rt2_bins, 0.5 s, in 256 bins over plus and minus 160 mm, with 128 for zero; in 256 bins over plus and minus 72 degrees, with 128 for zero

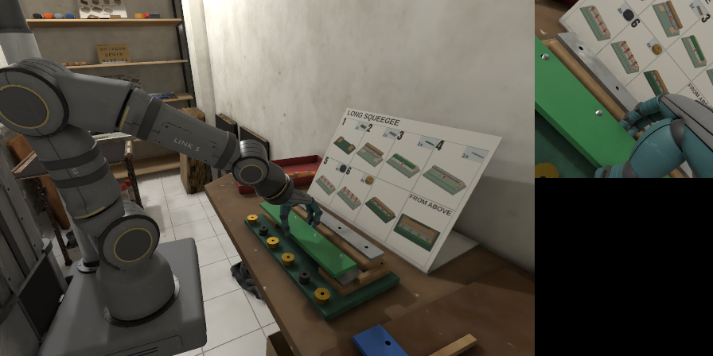R 409 -12 922, 4 0 -100, 98 19 4, 46, tips 12 10 104, 17 68 105, 3 69 105. Base. Camera 204 -505 1280, 24 88 -40, 96 -29 -5

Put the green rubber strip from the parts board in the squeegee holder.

0 128 128 114 128 128 128 156 128 128 128 128 128 128 128 128 128 128 128 128
